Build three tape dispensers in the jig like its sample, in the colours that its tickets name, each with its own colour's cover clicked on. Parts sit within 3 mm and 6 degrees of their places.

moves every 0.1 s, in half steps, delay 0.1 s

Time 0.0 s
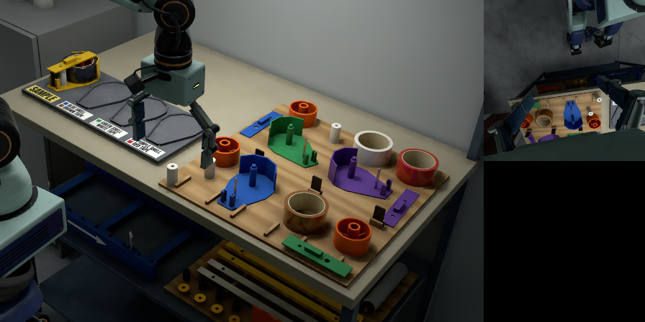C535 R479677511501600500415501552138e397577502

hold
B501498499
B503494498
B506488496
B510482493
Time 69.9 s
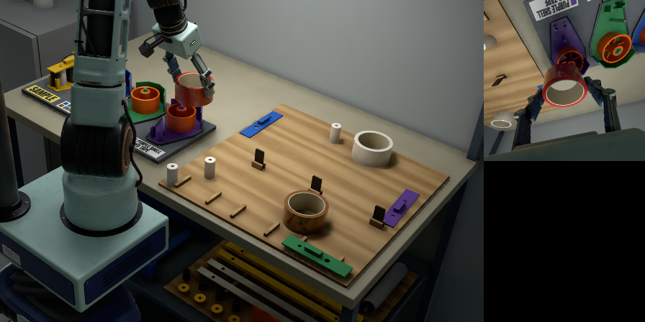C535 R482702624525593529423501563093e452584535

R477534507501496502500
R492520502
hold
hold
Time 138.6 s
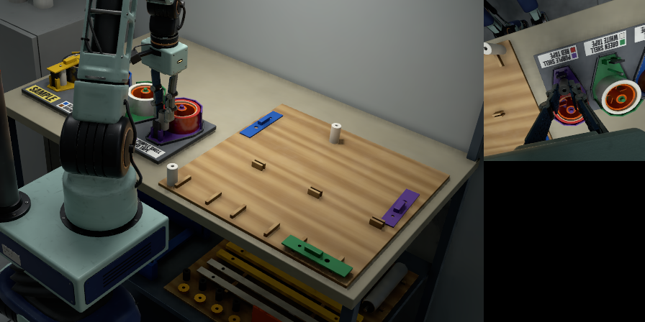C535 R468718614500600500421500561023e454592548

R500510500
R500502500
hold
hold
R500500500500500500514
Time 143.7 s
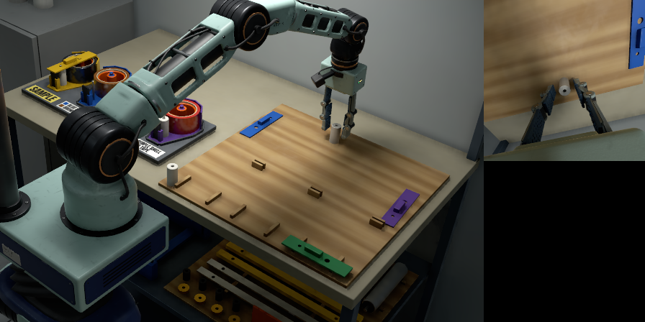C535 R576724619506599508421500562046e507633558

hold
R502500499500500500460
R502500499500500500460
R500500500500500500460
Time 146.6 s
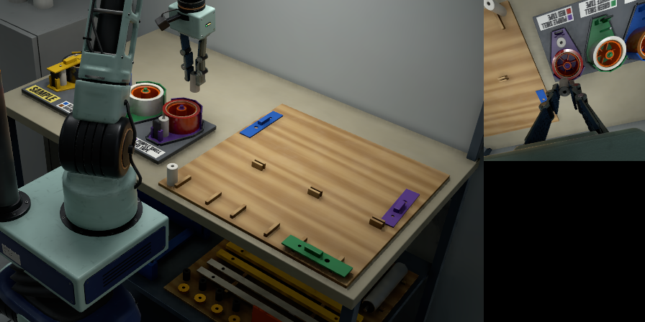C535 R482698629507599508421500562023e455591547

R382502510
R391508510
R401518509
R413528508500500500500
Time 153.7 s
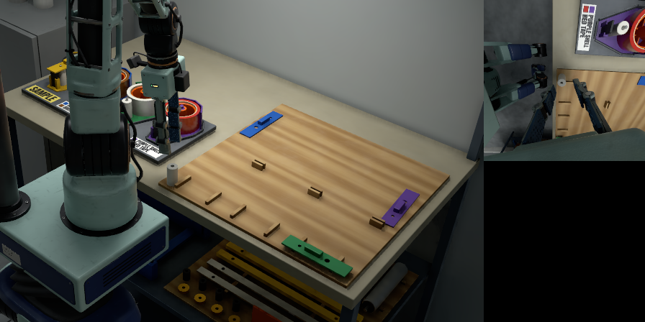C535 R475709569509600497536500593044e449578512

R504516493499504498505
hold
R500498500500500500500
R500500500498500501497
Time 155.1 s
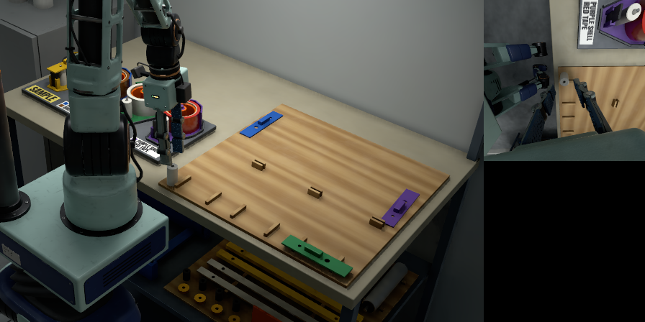C535 R476714567509599495539501592046e449579517

R500548500
R500534500
R499516498
hold
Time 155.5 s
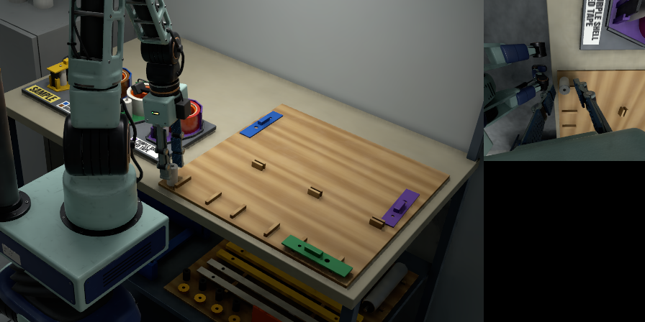C535 R476724567509599495539501592046e449581527

hold
R500500500500500500460
R500500500500500500460
R500500500500500500460
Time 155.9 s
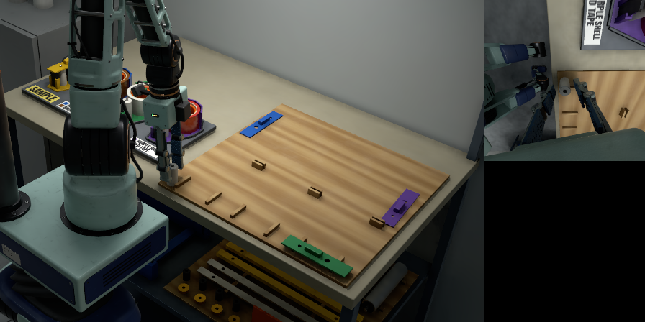C535 R476724567509599495539501592044e449581527

R500500500500500500466
hold
hold
hold
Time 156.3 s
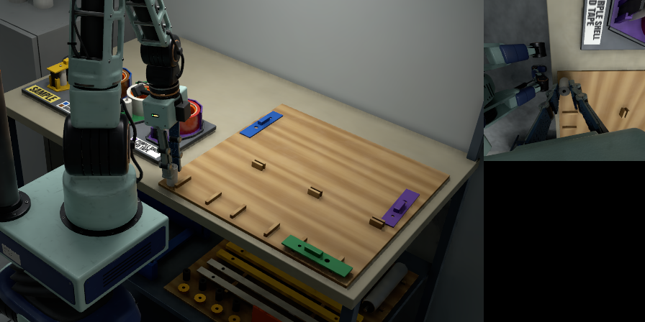C535 R476724567509599495539501592024e449581527

hold
R500484500
R500464500
R499434502
R496412509498496501500
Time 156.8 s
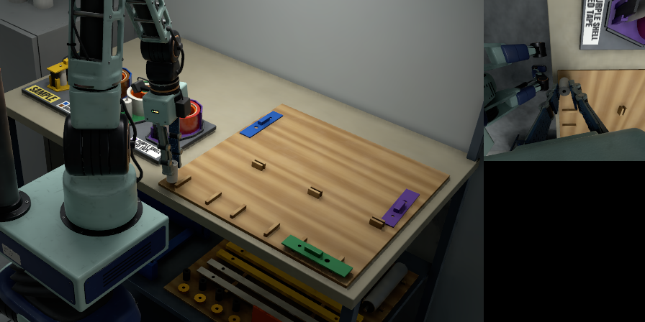C535 R476721567509599496539501592024e449580523

R477408536498484501500
R454422567498472501500
R438448590498460501500
R431474601500454500500
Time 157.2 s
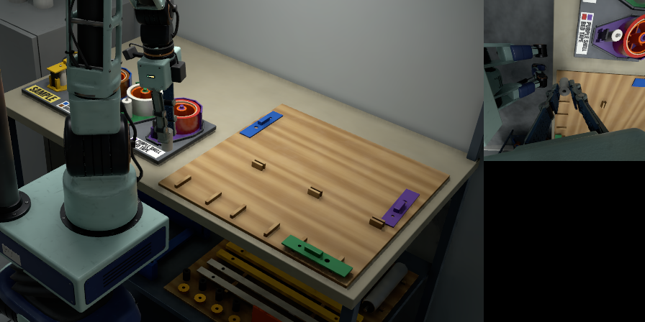C535 R471702575509599496529501596024e449578511

R426490606501452502500
R426496606501454502500
R425498609502454501500
R426498606502454501500e469526567
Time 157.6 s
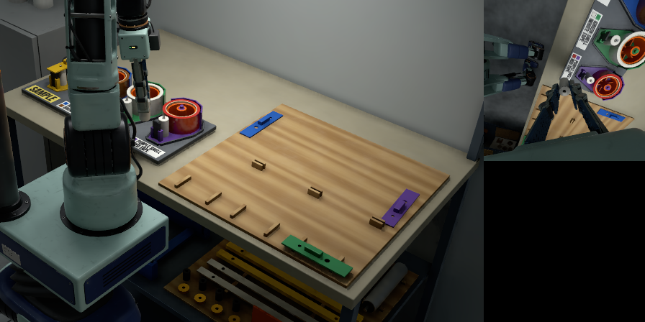C535 R456698597510599498494502600024e444581525

R426498606503452503500e469530567
R424500607503452503500
R429500603502454501500
R431500601502454501500
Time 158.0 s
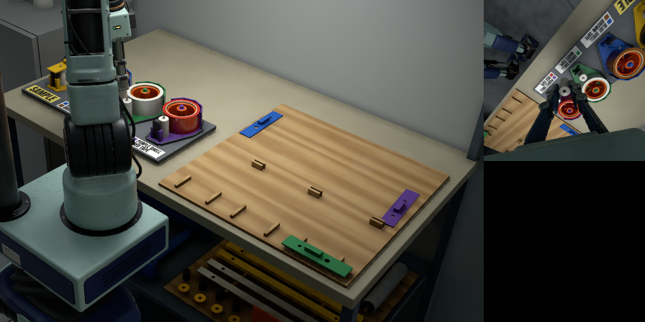C535 R439698620509600502460502592024e438588541

R433502596502458501500
R438508588502460501500
R444520580503464503500
R452530572503468503500
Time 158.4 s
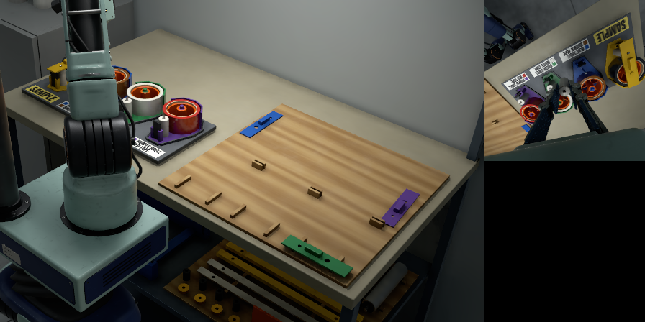C535 R425698641508600505433502574024e433599556

R470534548502480501500
R486530523502490501500
R496518507
hold
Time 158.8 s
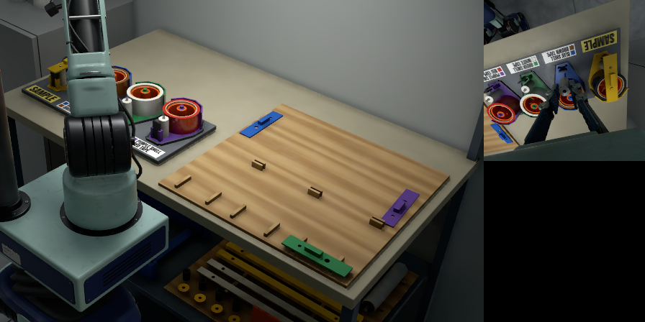C535 R418705652506600507422500562024e431608565

R502500499502500499500
hold
hold
hold
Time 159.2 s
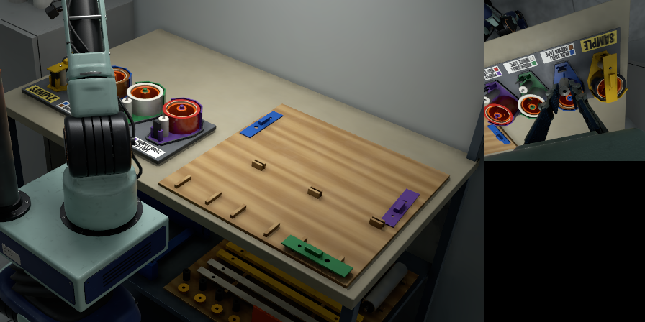C535 R418705652506599508421499562024e431608565

hold
R500502500
R498508501
R498512501
R500512500
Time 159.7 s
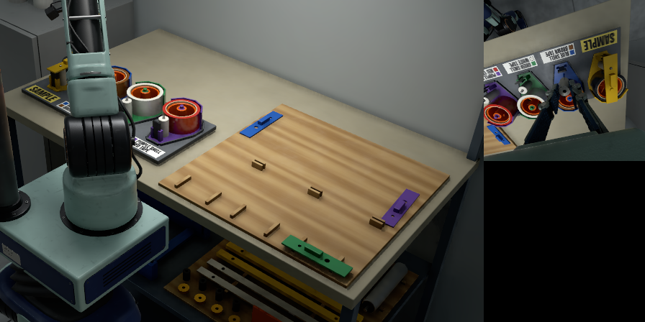C535 R418706652506599508421500562024e431608565

R499510498
R499508498
hold
R500500500499500502500
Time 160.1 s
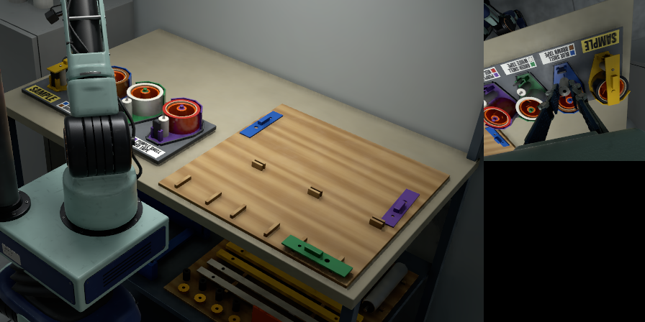C535 R418708652506599508421500562024e431609566

hold
R500500500
R500512500
R500528500
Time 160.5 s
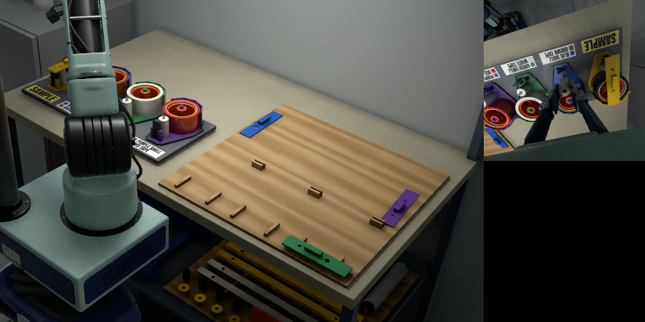C535 R418708652505600508421499562024e431609566

R500544500
R500552500
R499548498
R499532498
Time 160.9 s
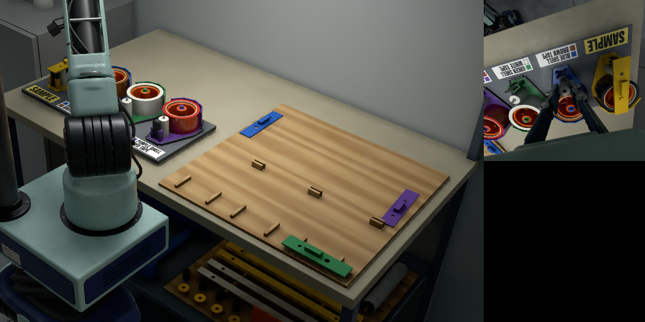C535 R418718652505600508421499562024e430612568

R499516498
hold
R500502500
hold
R500502500500500500515
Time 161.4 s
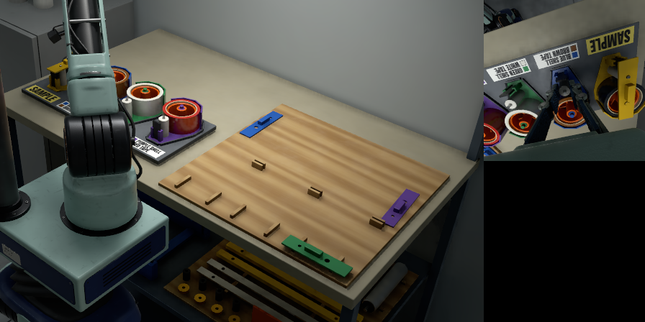C535 R418721652505600508421499562024e430613569

R499500498500500500512
hold
hold
R501500502
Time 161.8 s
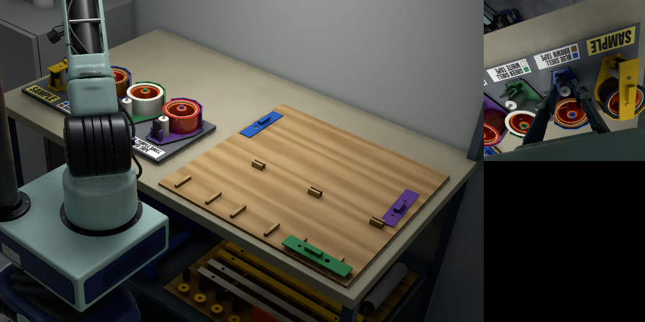C535 R417721652506600508421500562036e430613569

hold
hold
hold
R500484500
R502466499
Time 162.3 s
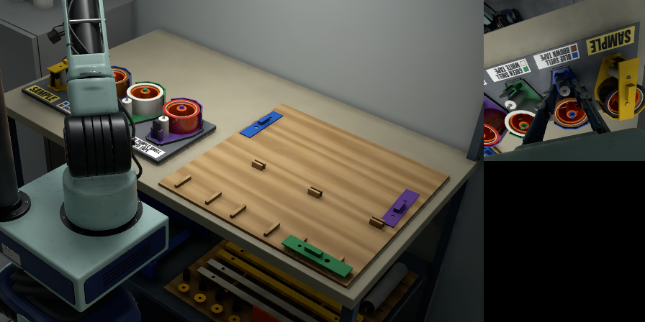C535 R418721652505600508421499562036e430614570

R514440492498500501500
R533424484
R565432467
R594456451498498501503
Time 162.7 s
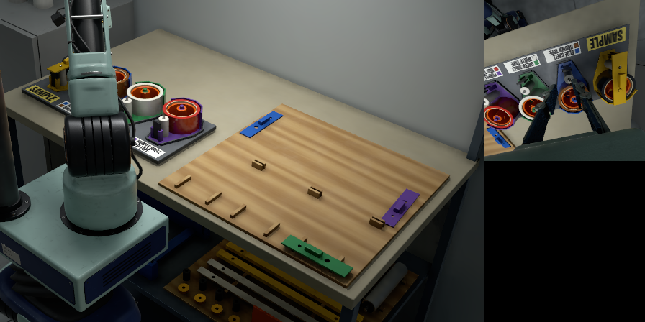C535 R423707650505600508421499562036e433607565

R610478442
R612492441
R612500441496500501496
R614502441
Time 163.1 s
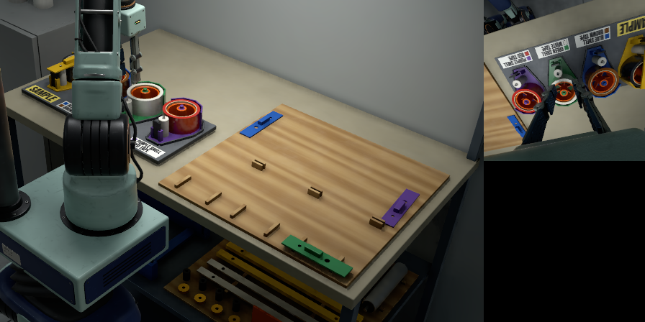C535 R446703637504600507421499561039e443596555

R614502441498498501500
R610500442498498501500
R612500441
R614502441498500501500
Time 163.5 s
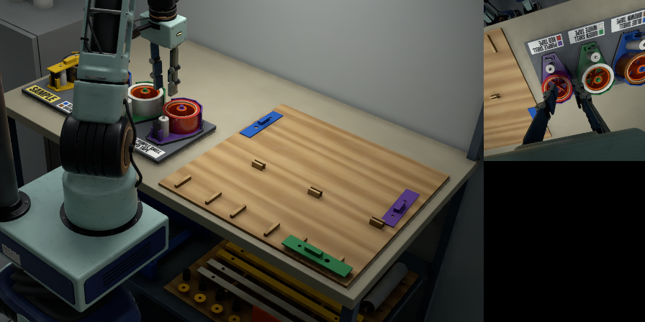C535 R471704624503600506420499560035e453590546

R610502440496500501500
R612502441496498501503
R614502441
R614502441498500501497
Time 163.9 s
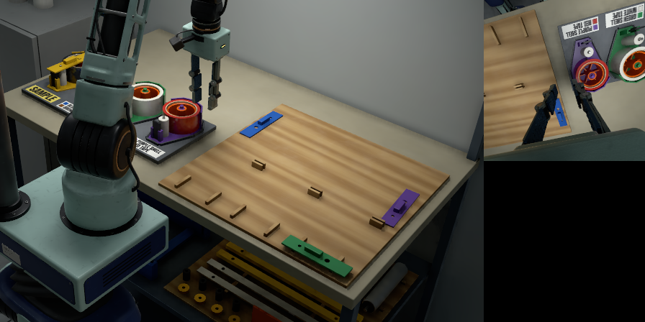C535 R495704610502600504420499559038e462588540

R614502441
R613502443
R612502441498498501500
R610502442
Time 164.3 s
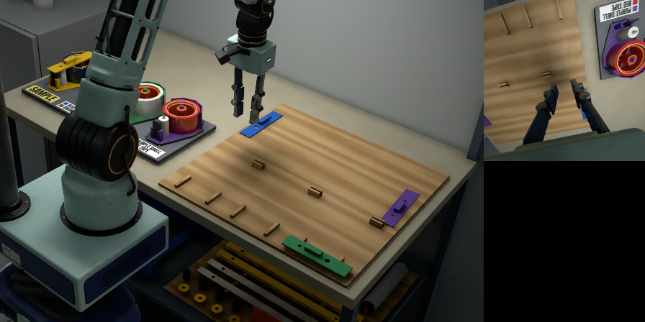C535 R520704597501600504419499559033e471588537

R614504441
R614502441498500499500
R614502441498500499503
R612502441498500501503
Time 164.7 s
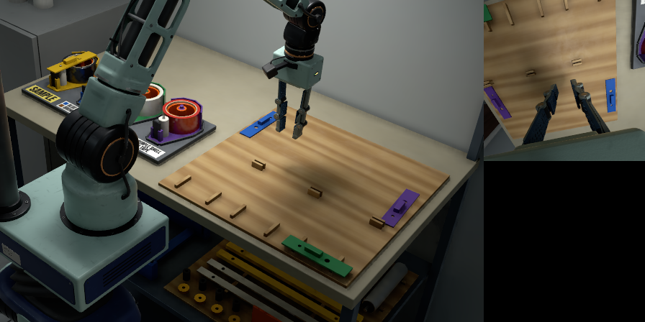C535 R545705584501600502419499558033e482592536

R612502441500498500497
R614504441499498498495
R612504441
R614504441498500501500
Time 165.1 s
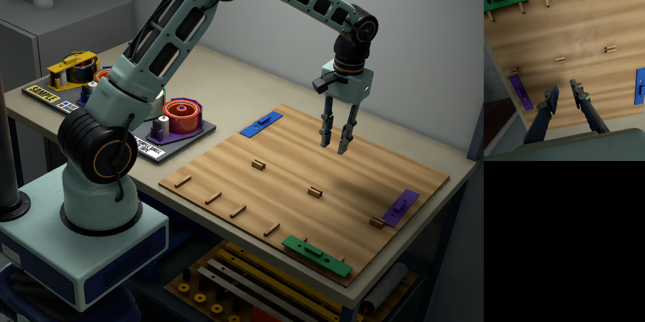C535 R569705571500600501418499558031e496599534

R614504441
R611510444
R602516448499498498500
R589524454
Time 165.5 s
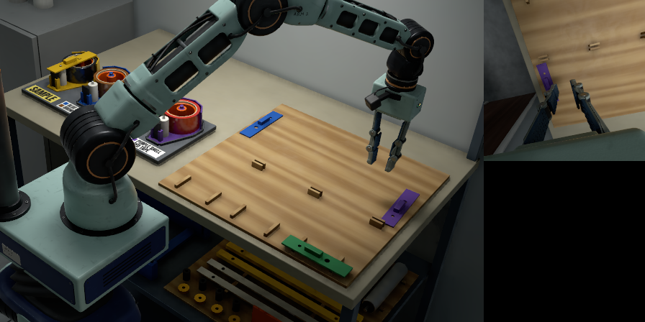C535 R594707558499600500418499557031e512612531

R558528469499500498500
R531528485
R510516497
hold
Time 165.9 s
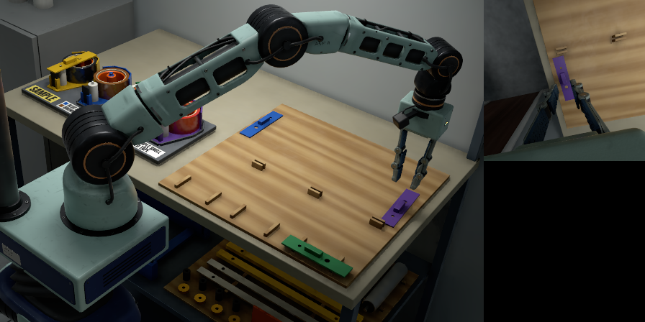C535 R605712552499600500418499557031e522625528

hold
R500500500
hold
hold
hold
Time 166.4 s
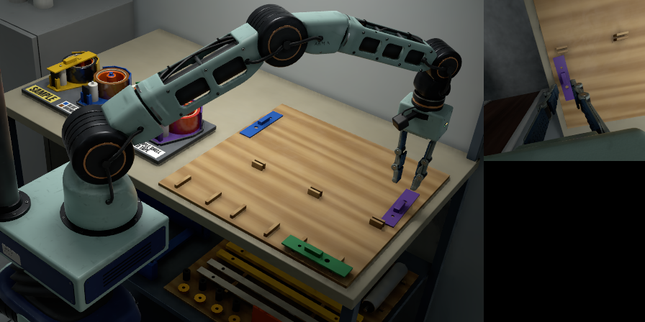C535 R605713552500600500418500557031e522625528

R500516500
R499534498
R499558498
R500570500
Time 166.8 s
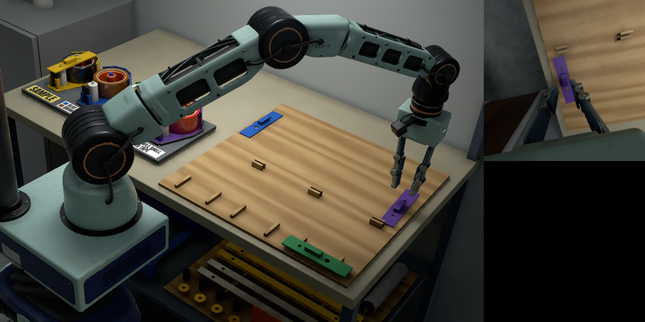C535 R605718552500600500418500557031e523626528

R500562500
R500542500
R500520500
hold
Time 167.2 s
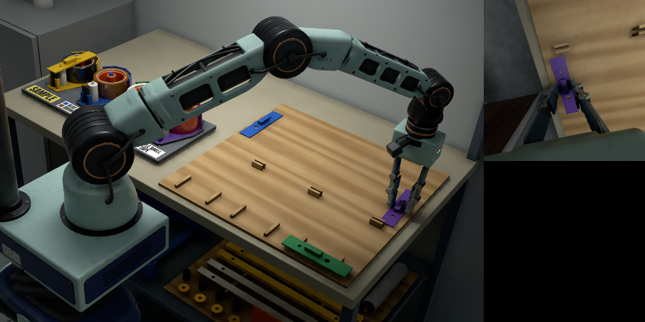C535 R605729552499600500418500557031e525631529

hold
R500498500500500500469
hold
hold
hold
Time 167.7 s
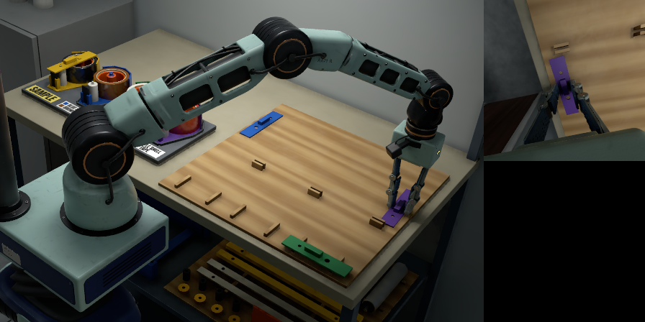C535 R605729552499600500418500557024e525631529

hold
hold
hold
hold
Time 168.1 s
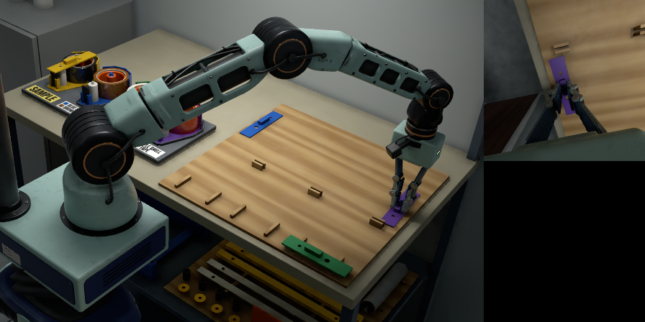C535 R605729552499600500418500557013e525631529

R500484500
R500464500
R496432501498500501500
R489410505e477462507
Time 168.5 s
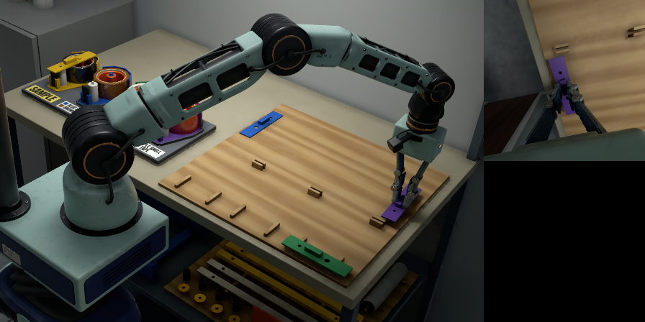C535 R604724552499600499418500557013e524629529

R458408522
R423426543
R399452553
R387474557499502502500
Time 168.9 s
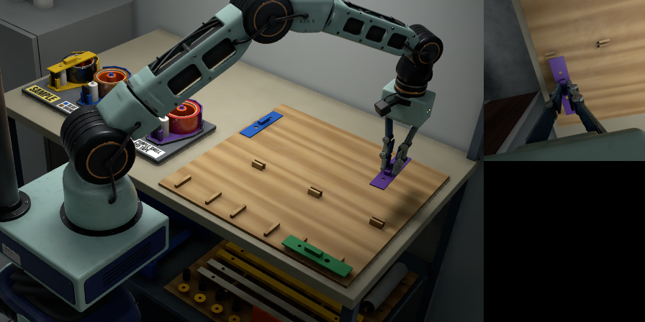C535 R593706558500600499418500557013e515616531

R385490557
R384496560
R382496560
R383496558500502500500
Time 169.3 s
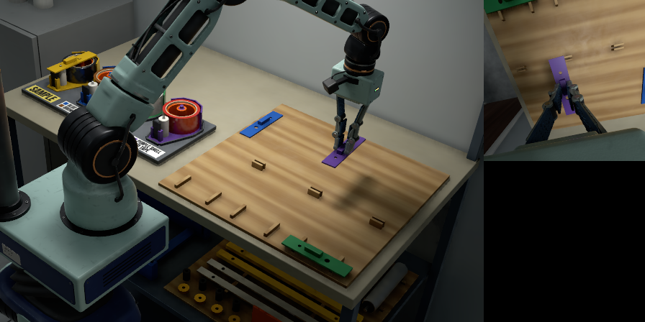C535 R568704571500600499418500558013e498601535

R385496557
R385498557
R384498560499502502500
R386498559
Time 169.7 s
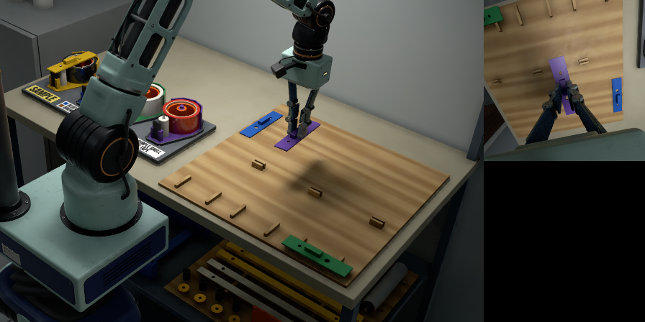C535 R543704584500600499419501559013e484593536

R385496557
R383498558501502502500
R385498557
R384498560
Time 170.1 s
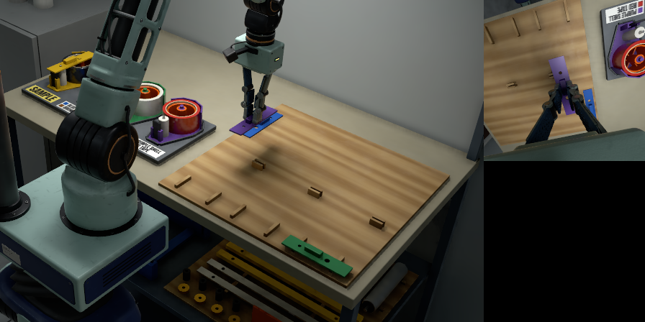C535 R518703597500600499420500560013e473589538

R386496559500500500500
R391498556500502500500
R396502552
R400508551
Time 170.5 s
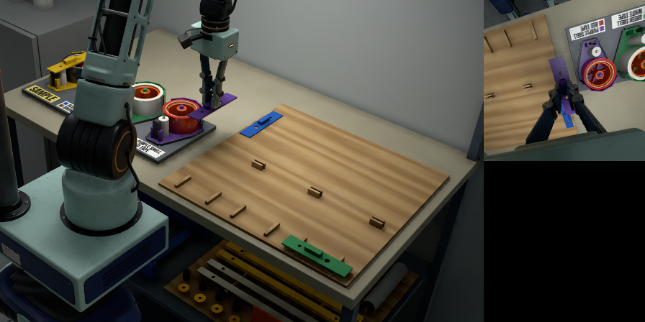C535 R493703610500600499421501561013e464588541

R409516546
R422524539
R449530525
R473530514
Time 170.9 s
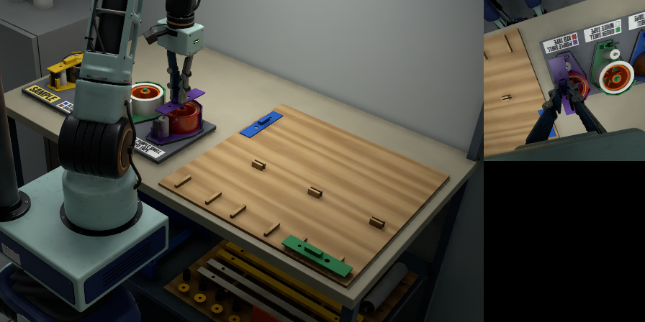C535 R475707619500600499421501561013e458591547

R493518504
hold
R500498500500502500500
hold
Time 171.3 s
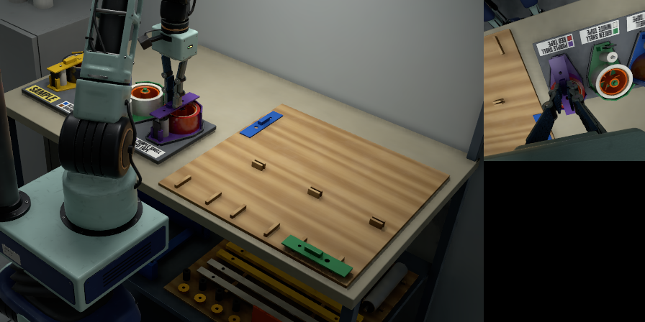C535 R473710620500600500421500561013e457592549

R500500500
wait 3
R500502500
R500508500
R499512498
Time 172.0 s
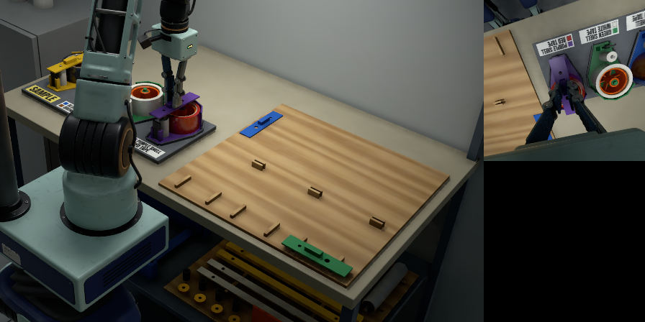C535 R473710620500600499421500562013e457593549

R499512498
R499510498
R500512500
R500510500
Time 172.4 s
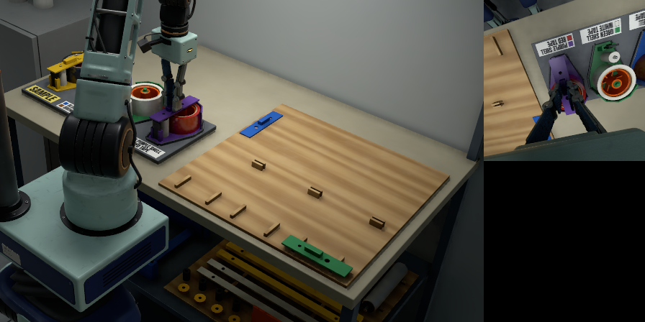C535 R473713620500600499421500562013e457593550

hold
R499500498
hold
hold
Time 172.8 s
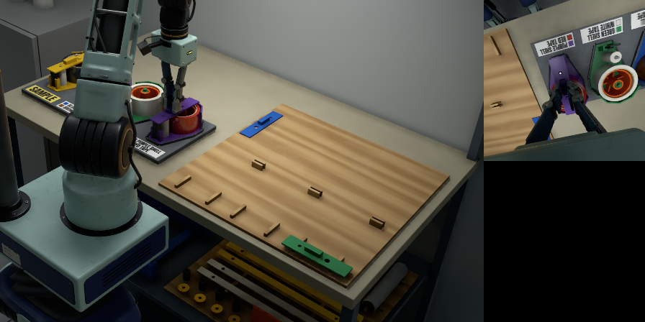C535 R473714620500600500421500562013e457593551

R500508500
R500516500
R499520498
R499522498
